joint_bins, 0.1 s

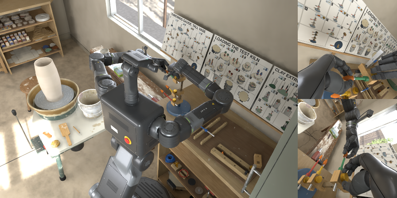R joints 95 15 -82 100 64 -61 11, 471 109 312, 42 -3 -91, 27 96 9, 16, tips 11 31 124, 25 62 125, 6 63 124, -10 41 64, -21 39 57. L joints 80 66 -89 87 -18 45 172, 502 217 282, -24 -91 -34, -97 26 0, 8, tips 15 -36 124, 23 -58 125, 6 -59 125, -10 -43 56, -22 -42 51. Torso joints 376. Base. Camera -604 -685 1315, 53 51 -67, 69 -72 0

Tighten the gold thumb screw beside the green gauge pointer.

131 121 126 126 122 114 146 1 129 130 128 128 128 128 128 127 128 128 128 127 128 128 128 128 128 128 128 128 128 128 0 128 128 128 128 128 128 128 128 128 128 128 128 128 128 128 128 128 128 128
